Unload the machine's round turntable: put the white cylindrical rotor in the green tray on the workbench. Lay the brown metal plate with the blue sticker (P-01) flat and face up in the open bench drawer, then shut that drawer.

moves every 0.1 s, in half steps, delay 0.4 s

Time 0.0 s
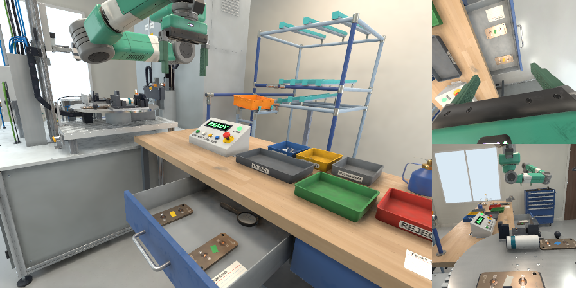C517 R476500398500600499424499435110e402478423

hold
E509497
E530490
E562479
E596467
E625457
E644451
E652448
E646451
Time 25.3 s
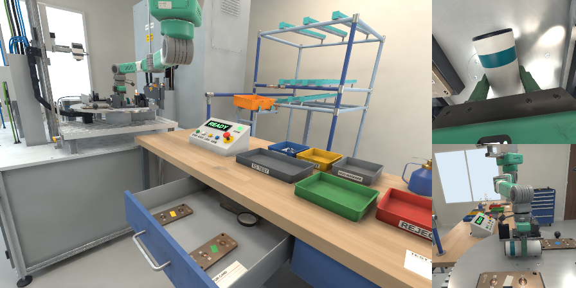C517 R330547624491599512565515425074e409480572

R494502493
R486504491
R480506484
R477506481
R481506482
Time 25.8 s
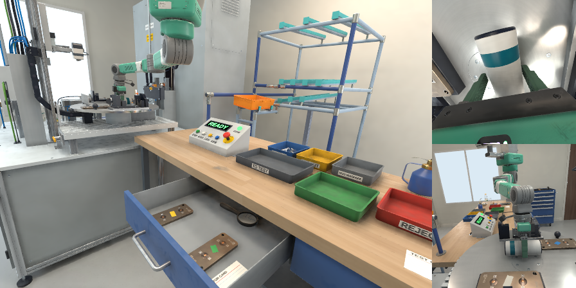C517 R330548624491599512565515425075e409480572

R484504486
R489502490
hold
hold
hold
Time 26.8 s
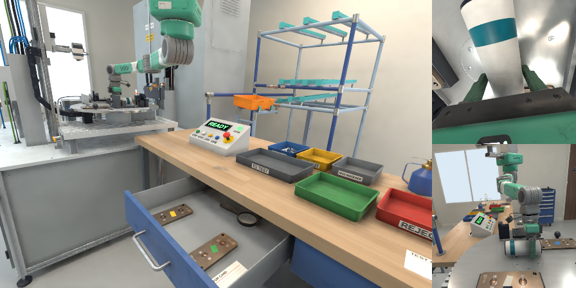C517 R324549619491599512565515425075e404481569

R499500502500500500490
hold
hold
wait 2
R499496502
R499494502
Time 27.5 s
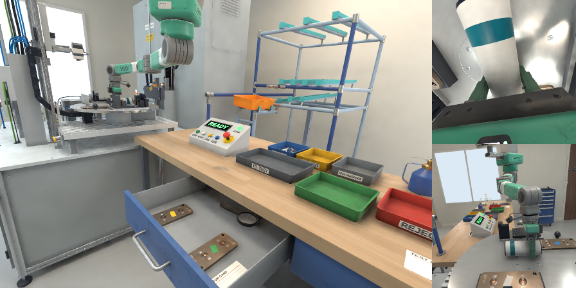C517 R324550619491599511565514425060e404481569

R499490502
R499486502
R499484502
R499480502
R499478504
R499476504
R497478503
R497478503
R497478501
R497478501
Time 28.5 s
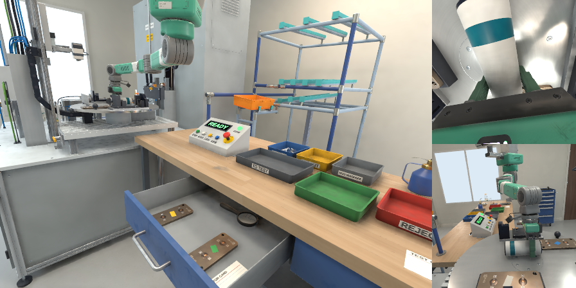C517 R324549619491599511565514426060e404481569

hold
hold
hold
hold
R498484506
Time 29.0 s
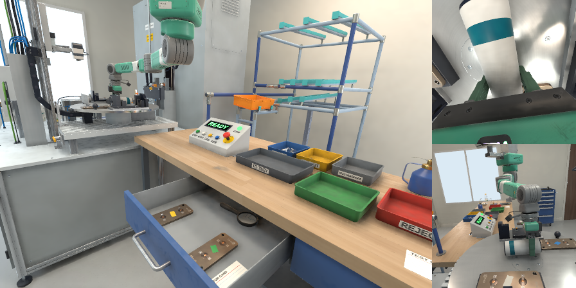C517 R325547619491599511565514426060e405480570

R500482506
R501478509
R503476510
R503474510
R503472510
R504472508
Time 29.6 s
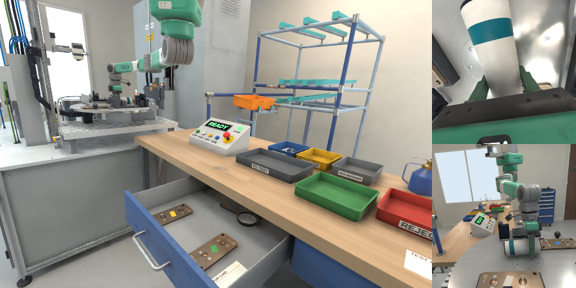C517 R325547619491599511565514425060e405480570

R504474508
R504462508
R504464508
R500470506
hold
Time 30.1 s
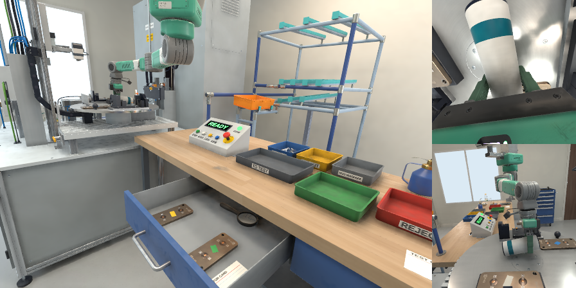C517 R326544620491599511565514425059e406479571

hold
hold
R498486506
R502488507503496499500
R507488511503496497500
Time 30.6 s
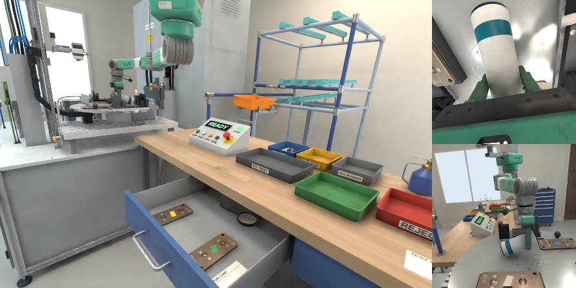C517 R327541621491599511565514425060e407477572

R512492515504494495500
R516494519505494493500
R520494520505494491500
R521494518505494493500
R521494518505494493500
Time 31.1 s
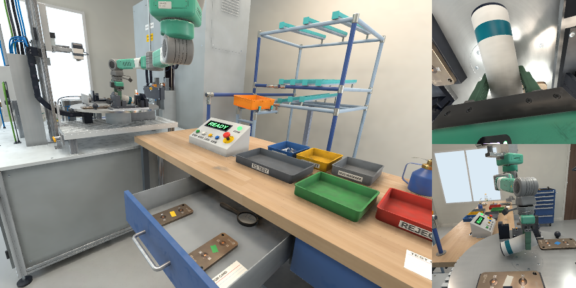C517 R328541622493599512567514427060e408477572

R518494520503492491500
R518496520503492491500
R516496519503492492500
R519496518505492493500
R519496518502494494500
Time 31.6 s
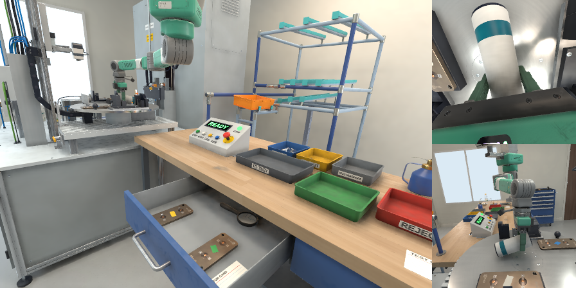C517 R334542626498599515572511431060e408477572

R519496518502494494500
R519496518502492494500
R519496518502492494500
R521494518500492494500e506490502
R521494518500492494500
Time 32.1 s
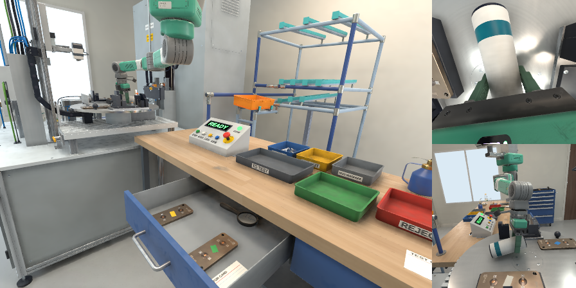C517 R338544629503598517577509436060e408478572

R521494518500492494500
R519494518500492494500
R517492517500492494500
R517492517500492494500
R517494517500492494500
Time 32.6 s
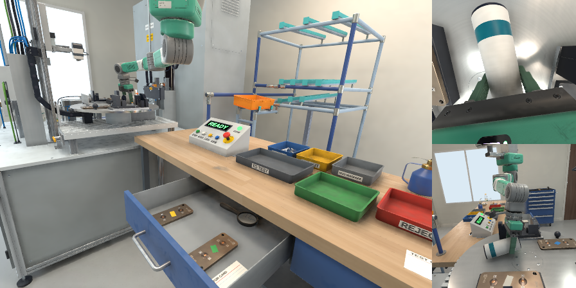C517 R343545633508598520582505443060e409477573

R518494515502492494500
R514496514504494495500
R511498510506496496500
R505498508506500496500
R502496505506500496500
